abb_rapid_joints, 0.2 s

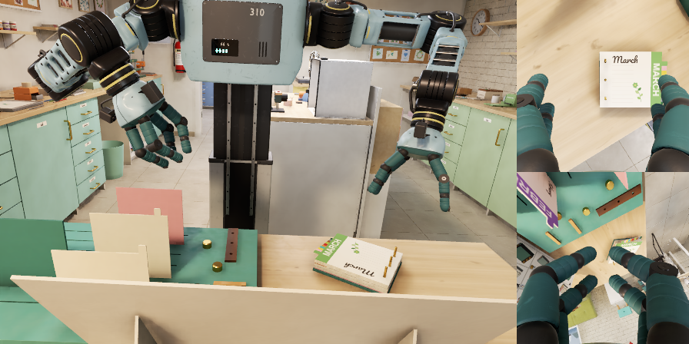R joints 46 41 -44 102 -94 88 71, 460 -101 256, -8 53 -84, -90 33 29, 12, tips 18 -14 131, 19 14 131, -19 15 131, -19 -14 131. L joints 67 92 -91 119 -99 44 -95, 426 348 180, 36 -23 -91, -54 -84 0, 112, tips 18 66 131, 19 -66 131, -19 -66 131, -19 66 131. Torso joints 834. Base. Camera 1062 40 441, -94 2 -33, 0 100 4
T_ROB_R: MoveAbsJ [45.6,40.9,-43.7,102.0,-93.7,87.9,71.2], vmax, fine, tool0;
T_ROB_R: g_MoveTo 12.3;
T_ROB_R: Set_thumb [18.5,-14.2,130.8];
T_ROB_R: Set_index [18.6,14.3,130.9];
T_ROB_R: Set_middle [-18.6,14.6,131.0];
T_ROB_R: Set_ring [-18.6,-14.1,130.8];
T_ROB_L: MoveAbsJ [67.1,92.2,-91.0,119.4,-99.4,43.9,-94.8], vmax, fine, tool0;
T_ROB_L: g_MoveTo 111.7;
T_ROB_L: Set_thumb [18.4,66.3,131.4];
T_ROB_L: Set_index [18.6,-65.7,131.1];
T_ROB_L: Set_middle [-18.6,-65.9,131.0];
T_ROB_L: Set_ring [-18.6,66.3,130.9];
Set_torso [834.3];
Set_base [0.0,0.0,0.0];

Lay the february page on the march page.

T_ROB_R: MoveAbsJ [51.3,40.6,-46.8,96.5,-96.7,94.0,60.1], vmax, fine, tool0;
T_ROB_R: g_MoveTo 12.7;
T_ROB_R: Set_thumb [18.5,-14.3,130.9];
T_ROB_R: Set_index [18.6,13.7,131.3];
T_ROB_R: Set_middle [-18.6,14.1,130.9];
T_ROB_R: Set_ring [-18.6,-13.5,130.7];
T_ROB_L: MoveAbsJ [67.1,92.2,-91.0,119.4,-99.3,43.9,-94.8], vmax, fine, tool0;
T_ROB_L: Set_thumb [18.4,65.9,131.6];
T_ROB_L: Set_index [18.6,-66.1,131.0];
T_ROB_L: Set_middle [-18.6,-65.8,130.6];
T_ROB_L: Set_ring [-18.6,65.9,130.8];
Set_base [0.1,-0.2,0.0];
